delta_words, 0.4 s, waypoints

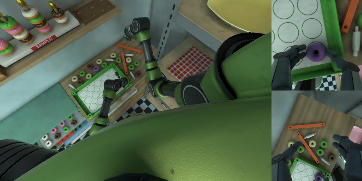R -15 631 608, 11 93 34, 95 0 -31, 86, tips 0 -52 145, 12 51 146, -12 51 147. L -117 820 347, -16 93 32, 90 0 44, 55, tips 0 36 145, 12 -36 147, -12 -36 147. Base. Camera 848, 0 94 33, 100 0 0

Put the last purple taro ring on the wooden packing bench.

R right 0t500500500i500500500m500500500 L down 5 tipaway 0 close 23t500489498i500509499m500509499 B500500500
